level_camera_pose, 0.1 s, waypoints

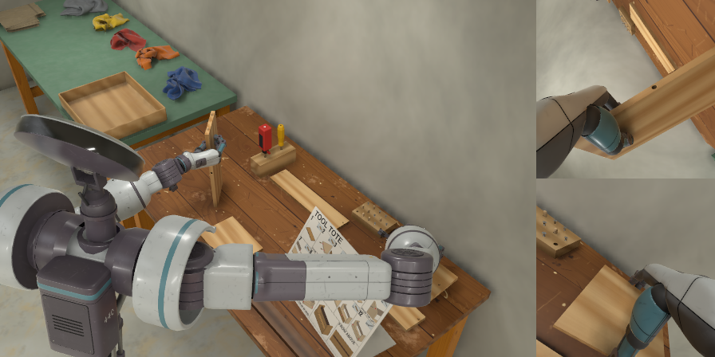R 492 1449 1180, 5 100 -6, 78 0 62, 119, tips 22 -26 145, 30 139 148, 6 139 149. L -228 1223 1609, 9 2 100, -100 1 9, 8, tips 22 -43 153, 31 -72 155, 5 -72 154. Base. Camera 1500, -1 66 75, 100 1 0
R623862545505600494578500562119t500500500i500500500m500500500 L443806652509502600400501509008t500500500i500500500m500500500 B500500500

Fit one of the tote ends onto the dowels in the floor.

R615852551504600494578500562119t499513504i500487505m500494501 L443806652509503600400501509000t508455477i497534483m502515493 B500501500
